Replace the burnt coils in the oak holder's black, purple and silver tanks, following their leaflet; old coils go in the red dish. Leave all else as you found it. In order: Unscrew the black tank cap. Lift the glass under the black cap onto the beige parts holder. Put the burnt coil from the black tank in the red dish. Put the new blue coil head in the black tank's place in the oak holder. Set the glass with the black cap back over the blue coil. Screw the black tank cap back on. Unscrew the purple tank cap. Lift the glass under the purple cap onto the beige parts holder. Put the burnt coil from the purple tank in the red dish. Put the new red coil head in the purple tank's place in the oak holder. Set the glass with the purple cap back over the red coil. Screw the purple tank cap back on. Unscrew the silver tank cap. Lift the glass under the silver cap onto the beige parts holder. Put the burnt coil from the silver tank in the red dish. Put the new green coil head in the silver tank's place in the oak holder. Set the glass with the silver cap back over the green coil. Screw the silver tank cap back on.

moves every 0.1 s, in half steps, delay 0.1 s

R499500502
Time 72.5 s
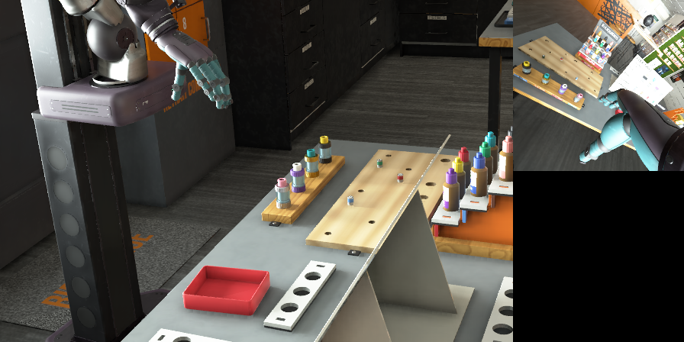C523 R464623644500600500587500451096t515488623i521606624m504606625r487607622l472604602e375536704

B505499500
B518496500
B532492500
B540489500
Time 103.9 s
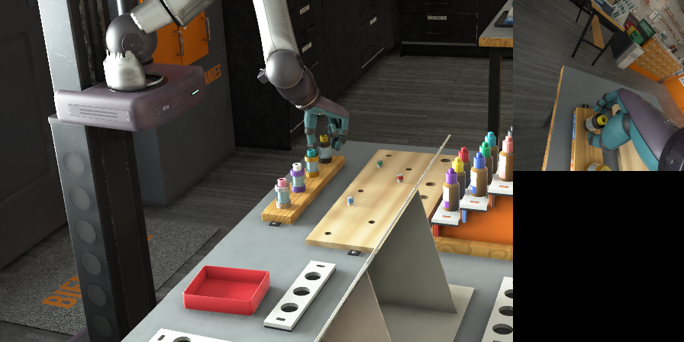C523 R525671688499600500583500556041t515518624i524575625m506575625r490540566l478539560e496567738

R496500498498546499500
hold
hold
hold
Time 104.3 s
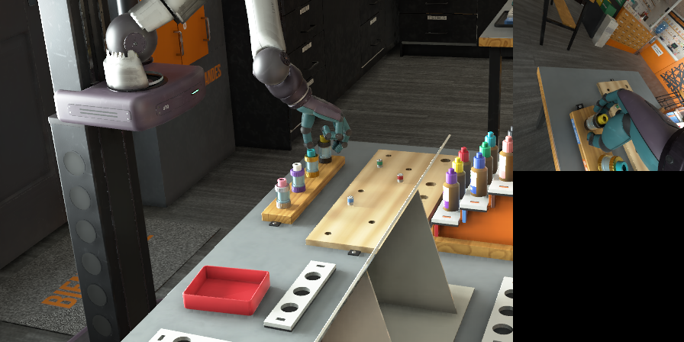C523 R525671688500600500596500528041t515518624i524575625m506575625r490540566l478539560e493564744

hold
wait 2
Rt500512500i500488500m500489500
R496500500
Rt500511500i499493500m500490500
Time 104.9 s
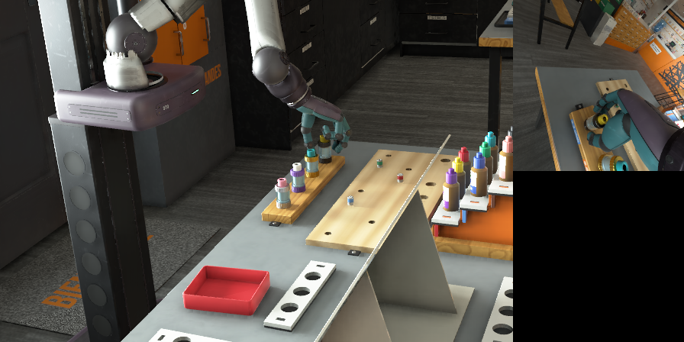C523 R525671688500600500596500527035t515521624i524572626m506572625r490540566l478539560e493564745

Rt500499500
Rt501505498i499495498m500499499r500500499
Rt502511497i499492498m500497498r500500497l501500498
Rt502512497
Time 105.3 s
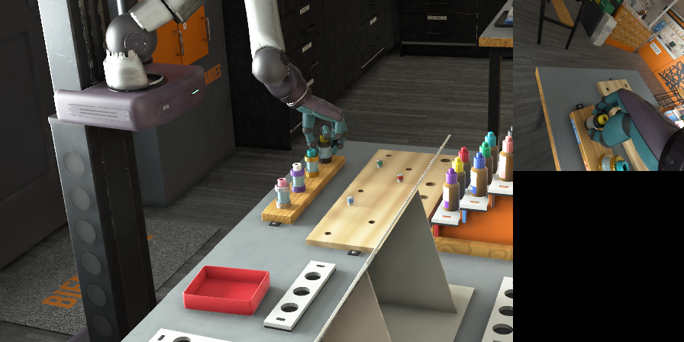C523 R525672688500600499596500527023t515527624i524565626m506564625r490540566l478539560e493564745

Rt501512497m500496498r500500497l501501497
Ri499492498m500495498r500500497
Rr500500497l501500498
Rt502512497r500500497l500500498
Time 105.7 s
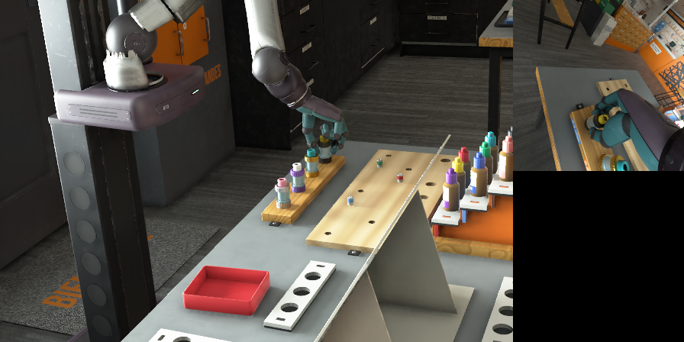C523 R525672688500600500596500527021t514528624i524565626m506564624r490540562l479540556e493564745

Rr500500497l500500498
Rt502513497l500500498
Ri499491497r500501498l500501498
R496498498r500501498l500501498
R496494498t502514496m500494498
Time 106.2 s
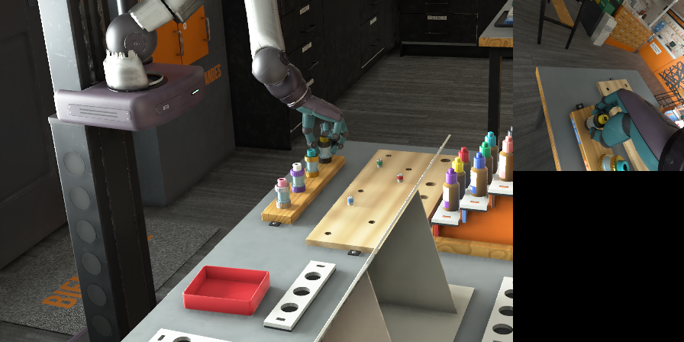C523 R525672688500600500596500527021t515529624i524564626m506564624r490540558l479540553e493564745

R498490499r500501499l500501499
R498484499
R498484499
Rt502515496r499501499
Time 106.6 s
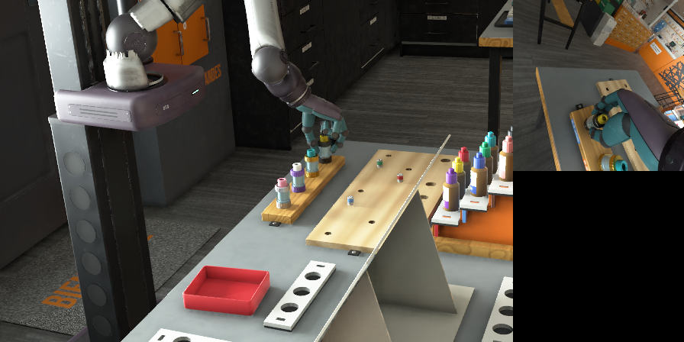C523 R525671688500600500596500527020t515529624i525564625m506564625r490541557l478541551e492564745

Ri498491498
Rm500494498r499501499
Rt501516495i498490497
hold
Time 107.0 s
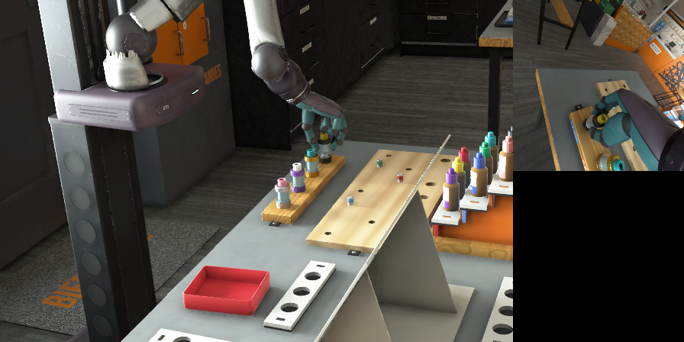C523 R525669688500600500596500527020t515529624i524564626m506564625r490542556l478541551e492563745

hold
hold
R500476500
R505456494
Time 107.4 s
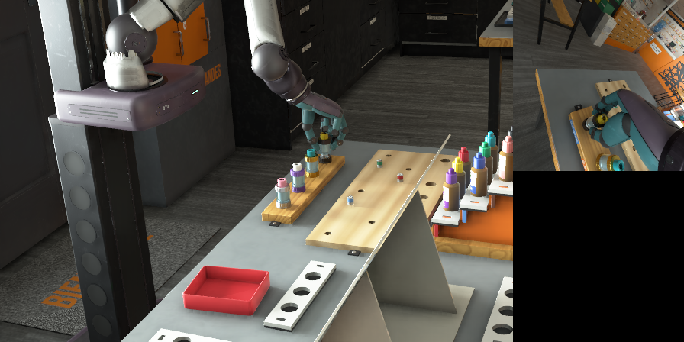C523 R525669688500600499596500527020t515529624i524564626m506564625r489542556l478541551e492563745

R525454463501502498500
R545470428500506500500e520514456
R564498395500508500500e546544431
R570520382500508500500e556564418
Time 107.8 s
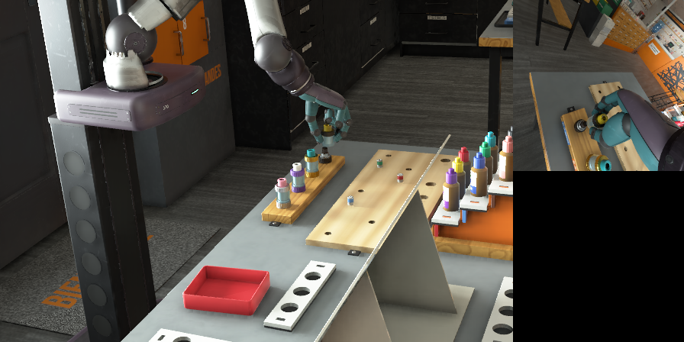C523 R528664684500600500596500526020t515529624i524564626m506564625r489542556l478541551e490560743

R569532389501508498500
R562538401501508498500
R550542422
R534544443500506500500
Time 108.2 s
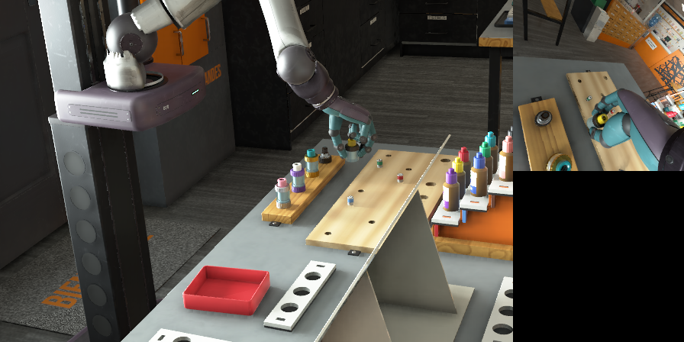C523 R539668666500600500597500522020t515529624i524564626m506564625r489542556l478542551e499570730

R519544467
R509536484
R502524495
hold
